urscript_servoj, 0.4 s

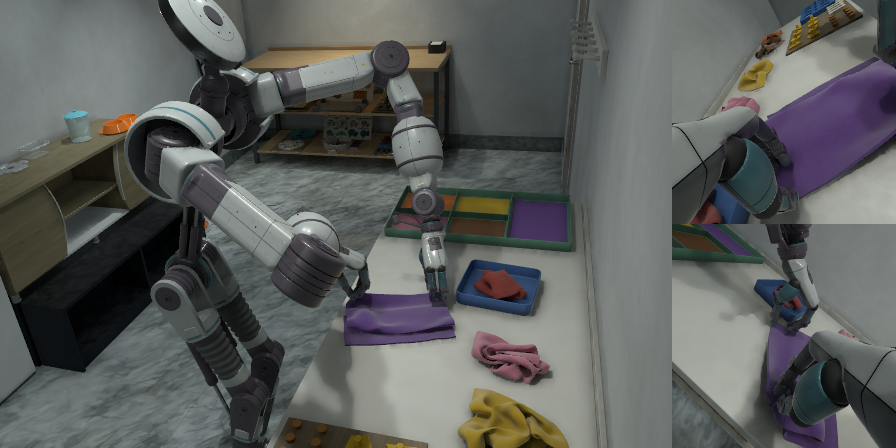R joints 88 37 -119 140 15 -89 110, 400 -31 69, 0 0 -100, 99 10 0, 0, tips 20 56 150, 30 70 155, 6 65 152. L joints 117 26 -147 101 -29 1 120, 622 47 35, 0 0 -100, -33 94 0, 33, tips 21 -31 153, 30 -84 155, 6 -84 154. Torso joints 531. Base. Camera 716 -1452 1024, -21 87 -45, 98 20 -7
servoj([1.5386, 0.6377, -2.0743, 2.4382, 0.2594, -1.5530, 1.9182]) # right
rq_move(255) # right
set_thumb([0.020, 0.056, 0.150]) # right
set_index([0.030, 0.070, 0.155]) # right
set_middle([0.006, 0.065, 0.152]) # right
servoj([2.0435, 0.4520, -2.5625, 1.7711, -0.4979, 0.0206, 2.0883]) # left
rq_move(185) # left
set_thumb([0.021, -0.031, 0.153]) # left
set_index([0.030, -0.084, 0.155]) # left
set_middle([0.006, -0.084, 0.154]) # left
set_torso([0.531])
set_base([0.000, 0.000, 0.0000])

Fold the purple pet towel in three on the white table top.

set_thumb([0.022, 0.062, 0.148]) # right
set_index([0.029, 0.059, 0.151]) # right
set_middle([0.006, 0.064, 0.152]) # right
servoj([2.0171, 0.4423, -2.5636, 1.7548, -0.4927, 0.0054, 2.0787]) # left
